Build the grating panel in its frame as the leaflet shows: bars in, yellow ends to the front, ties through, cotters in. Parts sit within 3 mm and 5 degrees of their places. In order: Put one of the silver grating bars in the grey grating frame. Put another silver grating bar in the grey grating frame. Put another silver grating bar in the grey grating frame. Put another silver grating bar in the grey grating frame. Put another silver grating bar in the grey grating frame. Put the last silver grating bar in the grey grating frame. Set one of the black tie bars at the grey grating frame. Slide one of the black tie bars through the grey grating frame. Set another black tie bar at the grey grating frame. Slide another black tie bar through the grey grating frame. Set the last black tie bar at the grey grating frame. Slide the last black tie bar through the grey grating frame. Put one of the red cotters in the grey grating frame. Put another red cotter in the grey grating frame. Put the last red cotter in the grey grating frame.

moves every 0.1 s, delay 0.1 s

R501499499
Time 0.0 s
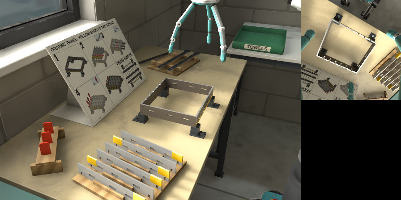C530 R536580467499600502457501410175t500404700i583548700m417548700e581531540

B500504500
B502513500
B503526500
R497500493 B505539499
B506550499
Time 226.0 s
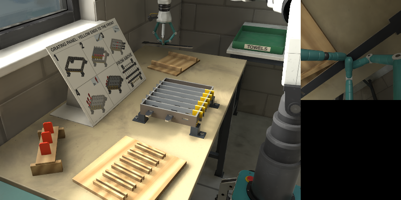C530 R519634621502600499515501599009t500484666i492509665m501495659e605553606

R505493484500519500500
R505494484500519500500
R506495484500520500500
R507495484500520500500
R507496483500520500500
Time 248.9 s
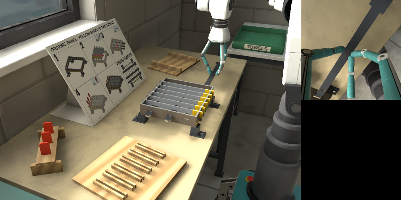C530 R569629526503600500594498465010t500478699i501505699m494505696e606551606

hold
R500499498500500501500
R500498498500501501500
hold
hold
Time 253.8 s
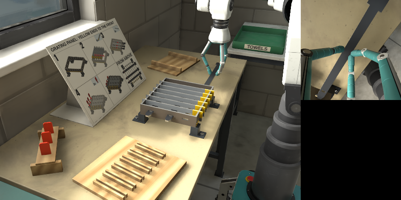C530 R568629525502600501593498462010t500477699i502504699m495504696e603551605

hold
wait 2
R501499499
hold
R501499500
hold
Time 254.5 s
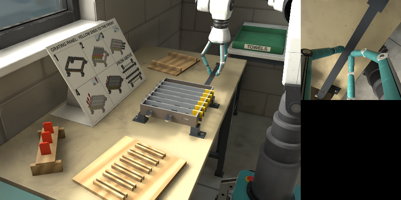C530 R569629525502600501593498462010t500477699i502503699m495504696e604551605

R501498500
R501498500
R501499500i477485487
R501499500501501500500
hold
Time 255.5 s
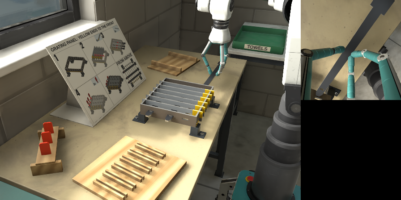C530 R569630526503600502592499461011t500478699i501505699m493505696e604551605

hold
hold
hold
Ri480481487
hold
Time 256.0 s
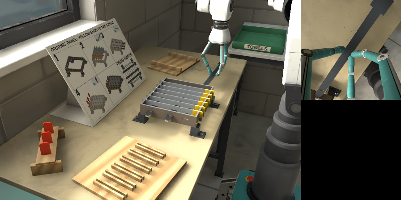C530 R569630526503600503592499460011t500478699i501505699m493505696e603551605

hold
R501498499500499500500
R500498499
R500498499500499500500
R500498499500499500500i481480487
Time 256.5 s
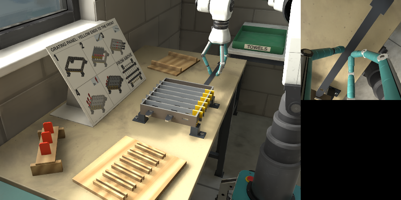C530 R569630526503600503592499461011t500478699i501505699m493505696e604551605

R500498499
R500498499499499500500
R500498499499498500500
hold
hold
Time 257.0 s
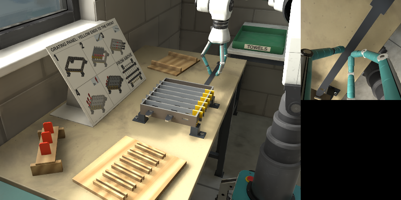C530 R569630526503600502593498463011t500478699i501505699m493505696e604551606

hold
hold
hold
hold
Ri481479487
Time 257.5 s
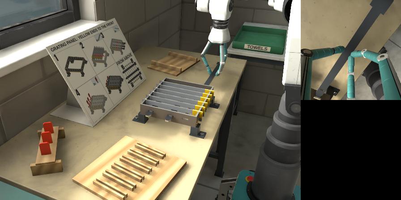C530 R569630526503600502593498463011t500478699i501505699m493505696e605551606

hold
hold
hold
hold
hold
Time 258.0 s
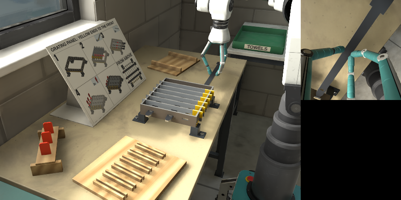C530 R569630526503600502593498463010t500478699i501505699m493505696e605551606

hold
hold
Ri482478487
hold
hold
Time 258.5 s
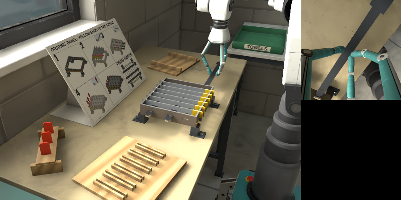C530 R569630526503600502593498463010t500477699i501504699m494505696e605551606

hold
hold
hold
hold
hold
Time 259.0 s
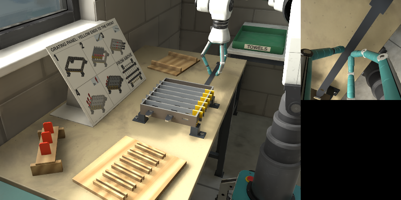C530 R569630526503600502593498463010t500477699i501504699m494505696e605551606

hold
hold
hold
hold
Ri483477487
hold
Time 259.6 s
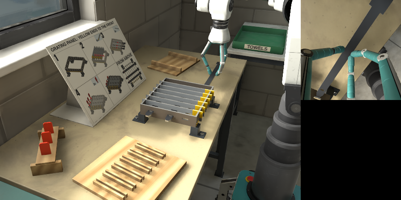C530 R569630526503600502593498463010t500477699i501504699m494505696e605551606

hold
hold
hold
hold
hold
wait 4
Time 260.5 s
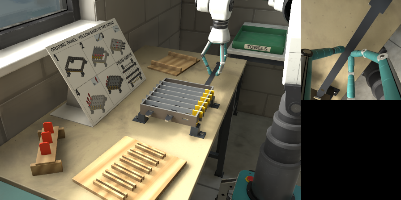C530 R569630526503600502593498463010t500477699i501504699m494504696e605551606

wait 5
R500498498
R500497498i483476487
hold
R500496499
hold
hold
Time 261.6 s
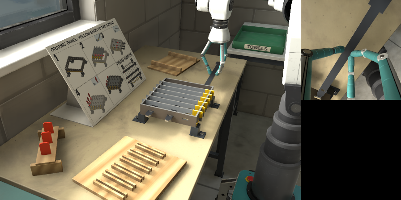C530 R569629526503600502593498463010t500477699i501504699m494504696e604551606

R500497499
hold
hold
hold
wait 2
R500498498
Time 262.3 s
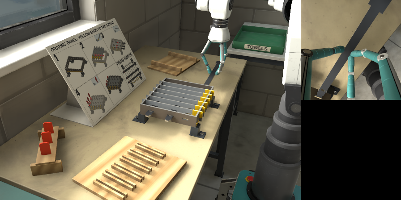C530 R569629526503600502593498463010t500477699i501504699m494504696e604551606

hold
R499498497
R499498496
R499499496
R499499496
R499499496
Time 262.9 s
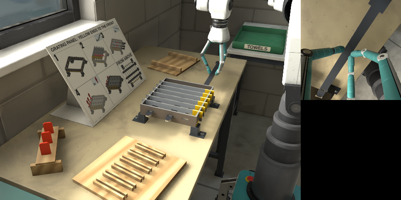C530 R568629525503600502593498463010t500477699i501504699m494504696e603551605

R499498495i484476487
R499498495
R499498495
R499498495
R499498495
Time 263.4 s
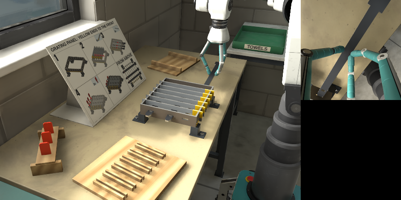C530 R567629524503600502593498463010t500477699i502504699m494504696e601551604

R499498494
R499499493
R499499492499501501500
R499499492
R499498492
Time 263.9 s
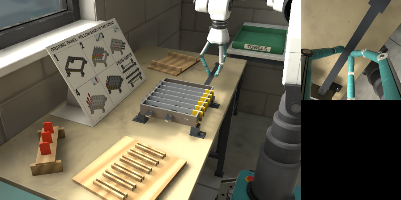C530 R567629522503600501593498463010t500477699i502504699m494504696e599551603

R498499492500501500500
R498499492
R498499493
R498499493
R498499492
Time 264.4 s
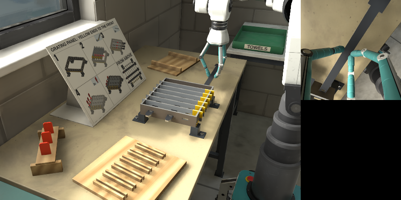C530 R566629519502600501592498462010t500477699i502504699m494504696e596552602

R500498499
R501498500
hold
hold
hold
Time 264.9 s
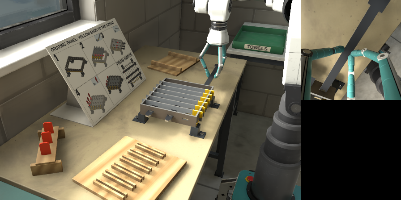C530 R566629518502600501592498462010t500477699i502504699m495504696e596552602

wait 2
R500498498
R500498497
R500498496
R500499495
R499499495
R499499494
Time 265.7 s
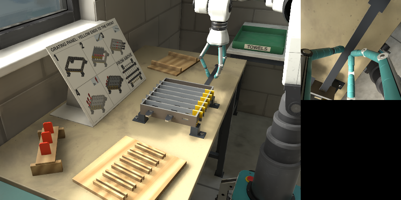C530 R566629518502600501592498462010t500477699i502504699m495504696e595552601

R499498494
R499498495500501500500
R499498495
R499498496
R499498495
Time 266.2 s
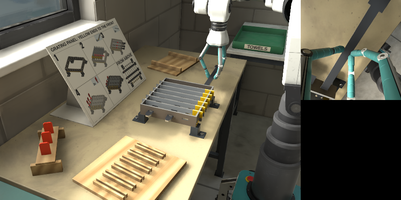C530 R565629516502600501592498461010t500477699i502504699m495504696e593552600

R499498495
R498498494
R498499493
R498499493
R498499493
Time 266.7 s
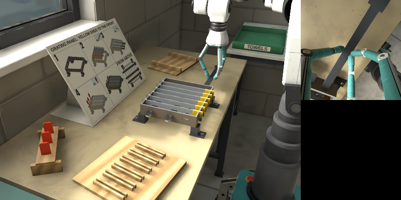C530 R564629515502600501592498461010t500477699i503504699m495504696e591552599

R498498493
R498498492
R498498492
R498499493
R497499493
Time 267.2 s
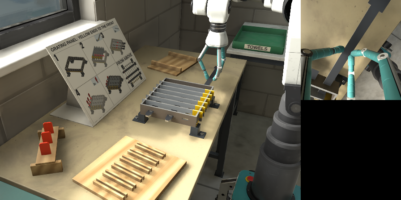C530 R563629512502600501592498461010t500477699i503504699m495504696e588553597

R497499493
R497498493
R498498493
R498498493
R498499493i482477487
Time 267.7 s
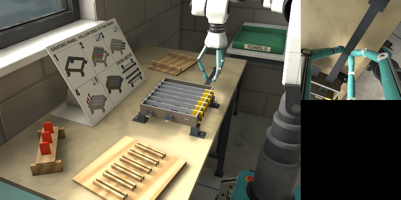C530 R562629510502600501592498461010t500477699i503504699m495504696e585553595

R498499493
R498498492
R501498500
hold
hold
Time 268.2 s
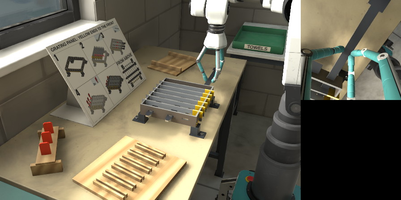C530 R561629508502600501592498461010t500477699i502504699m495504696e584553594

R502499500
hold
hold
hold
R500499497
R499499495
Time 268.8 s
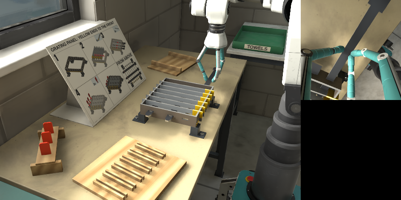C530 R562629509502600501592498461010t500477699i502504699m495504696e584553595

R498499494
R497498493
R497498493
R497498493
R498499493
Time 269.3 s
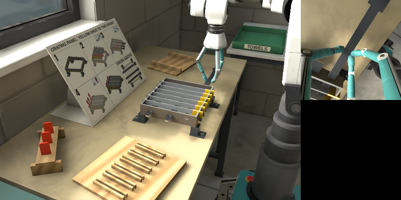C530 R561629507502600501592498461010t500477699i502504699m495504696e582553593

R498499493
R498499493
R498499493
R498499493t500524492i482478487
R498499493
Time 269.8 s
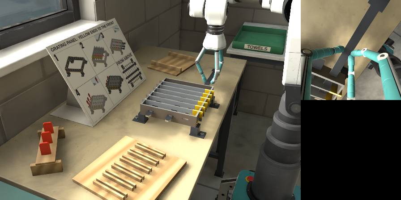C530 R559629504502600501592498461010t500477699i502504699m495504696e579553591

R497498493
R498499493
R498499493
R498500493
R498499493
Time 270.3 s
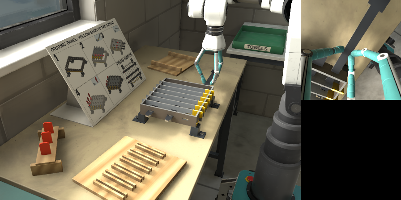C530 R558629502502600501592498461010t500477699i502504699m495504696e577553589

R498499493
R498499493
R498500493
R498499493
R498499493
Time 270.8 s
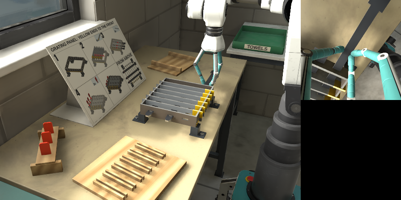C530 R557629500502600501592498461010t500477699i503504699m495504696e574554587

R498499493
R498499493
R498499493
hold
R499500496
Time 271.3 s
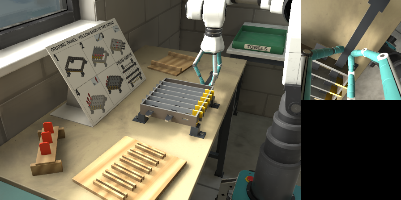C530 R556629497502600501592498461010t500477699i503504699m495504696e572554585

hold
hold
hold
R501500503t500513496i489488494m509494496
R501500507t500501500i499499500m501499500
R501500507t500499500i501500500m499500500
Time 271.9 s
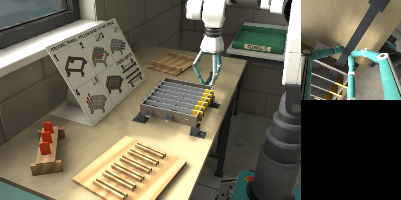C530 R556629497502600501592498461011t500477699i502504699m494505696e573554586

R501499504t500499500i502500500m499500500
R501495503t500498499i502500499m500500499
R502489503t500501500i500499499m501499499
R503482506500499501500t500496500i505501500m496502500
R505478510499498501500t500500501i507501500m494502501
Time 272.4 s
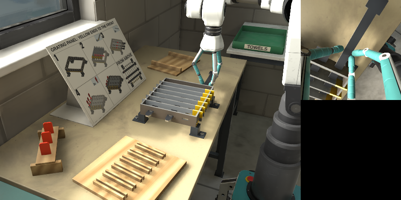C530 R556628500502600501592498461016t500475699i505507699m493506696e574553587

R509480518495495503500t500502500i508503500m494503502
R512485526491491505500t500502500i507502500m496501503
R515492531488488506500t500505500
R515496532487487507500t500507500i500499500m501498501
R514498530487486508500t500501500i498499500m502498500
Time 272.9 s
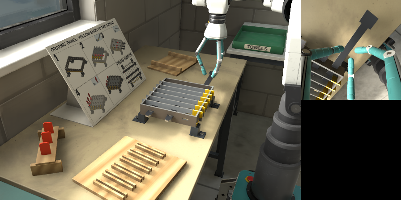C530 R560621508497600491595500470026t500476699i515509699m485509699e591552599

R513500530488486509500t500505498i489494497m510494497e591509528
R513500530488487510500t500505500i498499500m503498500
R513500531488487510500t500506501i498499501m503499501
R514500531489487511500t500504501i503502502m498501501
R513502531489487511500t500503498i493496498m508496497
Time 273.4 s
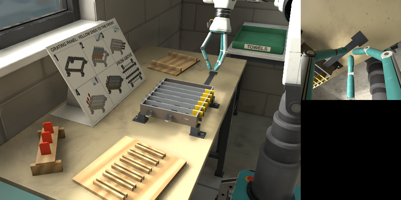C530 R566620522487594468599510491011t500486700i510506699m491505700e638556612

R513506530490488512500t500502500i499499500m502499500
R511510528491489511500t500503501i497498501m502499501
R508516519494492509500t500502501i498499501m501499501
R504520510t500505500i496498500m504498500
R501519502t500505500i496498500
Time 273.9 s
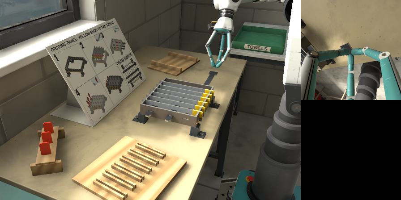C530 R571622533480586454597525504003t500490700i506504700m494503699e662555609

R500514499t500505500i496498500
R500507499500500500500t500502499i497499499
Rt500510496i487493494m513492494
R500500499t500517493i478487489m522487489
Rt500521491i473484485m528484485
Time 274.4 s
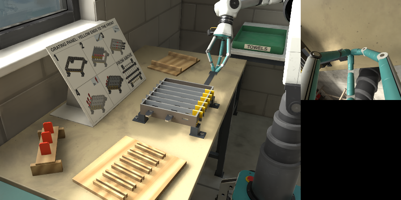C530 R571628534479586453596526505000t500494699i505503700m495503700e664556609

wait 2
R500499496
R499499494
R498499492
R497499492
R498499492
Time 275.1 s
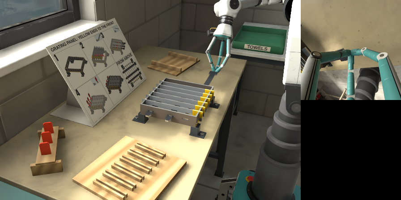C530 R571628532479586452596526505000t500496699i504502699m496502699e663557609

R498499492
R498499491
R497499491m526484486
R497499491
R497499492
